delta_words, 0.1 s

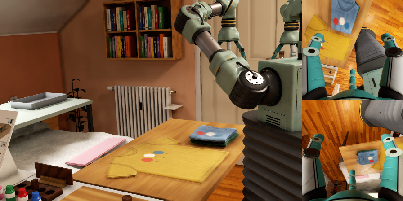R 603 208 1597, 0 100 0, -94 0 -35, 142, tips 0 -82 147, 71 41 147, -71 41 147. L 326 181 1567, 0 100 0, 94 0 35, 142, tips 0 82 147, 71 -41 147, -71 -41 147. Base. Camera 558, -1 21 98, 100 5 0

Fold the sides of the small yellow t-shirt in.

R left 4 down 1 near 1 close 11t500512500i490494500m510494500 L left 4 down 1 tipaway 0 close 11t500488500i489506500m511506500 B500500500
